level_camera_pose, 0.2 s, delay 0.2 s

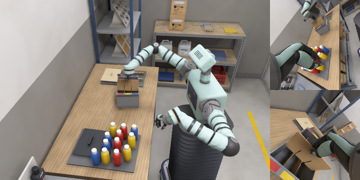R -78 1060 1555, -4 100 6, -6 -6 100, 0, tips 13 34 104, 18 45 105, 4 44 106. L 138 966 941, -5 100 3, 60 6 -80, 12, tips 12 -27 105, 17 -52 105, 4 -51 106. Base. Camera 1307, -1 60 80, 100 1 0
R481765639496600506494494600000t500500500i500500500m500500500 L534741485495600503560506420012t500500500i500500500m500500500 B500500500

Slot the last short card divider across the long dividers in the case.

R479771638502600506493494600000t501514494i499491496m500495497 L534742485495600503560506420012
